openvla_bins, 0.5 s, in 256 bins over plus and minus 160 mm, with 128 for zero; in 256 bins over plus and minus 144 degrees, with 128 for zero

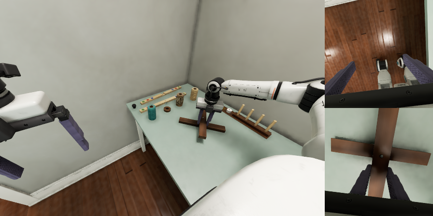R 251 92 672, 0 77 64, 96 19 -22, 40. L -277 125 275, 0 78 63, 87 -31 39, 128. Base. Head -30 39. Camera 567, 0 -78 -63

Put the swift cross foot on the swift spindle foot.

127 127 130 128 129 128 59 128 128 128 128 128 128 255 128 128 128 128 128
